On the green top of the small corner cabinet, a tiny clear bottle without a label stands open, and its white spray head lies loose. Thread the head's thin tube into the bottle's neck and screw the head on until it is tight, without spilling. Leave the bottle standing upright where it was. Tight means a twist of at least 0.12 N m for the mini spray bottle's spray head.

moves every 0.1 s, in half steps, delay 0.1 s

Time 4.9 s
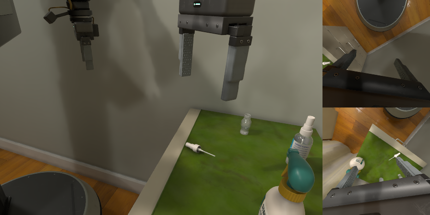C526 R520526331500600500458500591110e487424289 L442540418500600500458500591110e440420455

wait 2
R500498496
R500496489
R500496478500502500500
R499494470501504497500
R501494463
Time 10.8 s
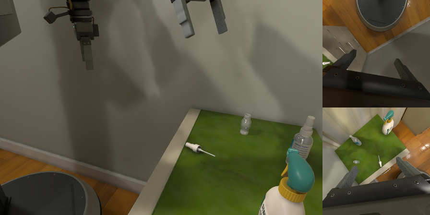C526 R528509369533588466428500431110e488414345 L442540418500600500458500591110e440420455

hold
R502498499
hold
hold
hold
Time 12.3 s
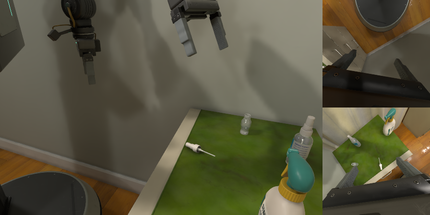C526 R529522368534587464428500431110e488428345 L442555418500600500458500591110e441435454

R498544501e500546500 L498544501e500544500
R498542501e500544500 L498542501e498544501
R500546500e500546500 L500546500e500546500
R500544500e500546500 L500544500e498544501
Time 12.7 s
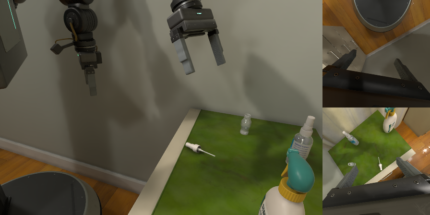C526 R529531368534587465428500431110e488437345 L441563418500600500458500591110e441444454

R500546500e500546500 L500546500e500546500
R500544500e500546500 L500544500e500544500
R500544500e500544500 L500544500e500544500
R500542500e500544500 L500542500e498544501
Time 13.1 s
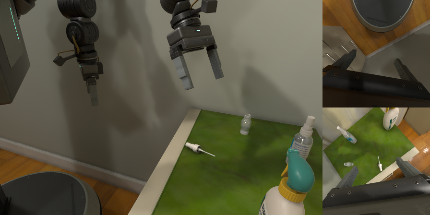C526 R529540368534587465428500431110e489446345 L442572418500600500458500591110e441453454

R500546500e500546500 L500546500e500546500
R500544500e500546500 L500544500e498544501
R500546500e500546500 L500546500e500546500
R500546500e500546500 L500546500e500546500
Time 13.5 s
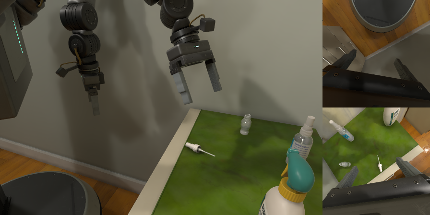C526 R529548368534587465428500431110e488455345 L442581418500600500458500591110e441462454

R497546499e500546500 L498548501e500548500
R498546501e500546500 L500546500e500546500
R500542500e500544500 L500544500e498544501
R500544500e500544500 L500542500e498544501
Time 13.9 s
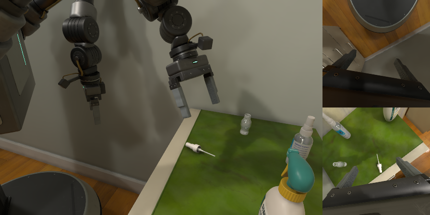C526 R529557368534587465428500431110e488463345 L442590418500600500458500591110e441471454

R500546500e500546500 L500546500e500546500
R500546500e500546500 L500546500e500546500
R500544500e500546500 L500546500e500546500
R500540500e497542499 L500540500e496542501
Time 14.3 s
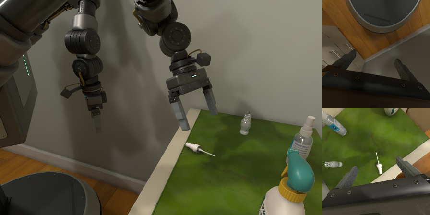C526 R529566368534587465428500431110e488472345 L442599418500600500458500591110e441479454

R500534500e495540498 L500534500e492534501
R500524500e496530500 L500524500e492526501
R500514500 L500514500
hold
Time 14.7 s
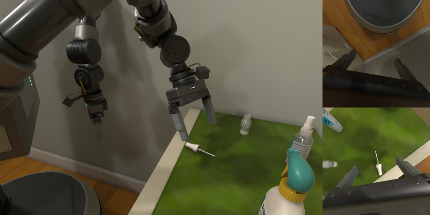C526 R529572368534587465428500431110e488478345 L442605418500600500458500591110e439485455

hold
hold
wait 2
R500504500500500500496
R500508500
